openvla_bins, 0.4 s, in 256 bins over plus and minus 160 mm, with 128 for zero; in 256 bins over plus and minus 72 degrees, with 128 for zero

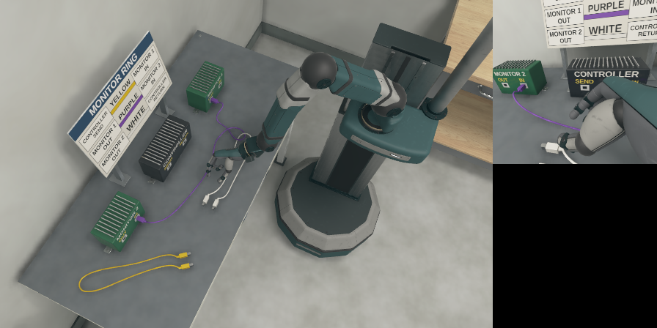R -114 45 1485, -41 86 31, -85 -48 22, 15, tips 15 26 124, 16 69 126, 7 43 74. Base. Camera 1454, 3 -46 -89

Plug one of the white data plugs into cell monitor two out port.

124 135 133 128 128 127 41 128 128 128 128 128 128 128 128 128 128 128 128
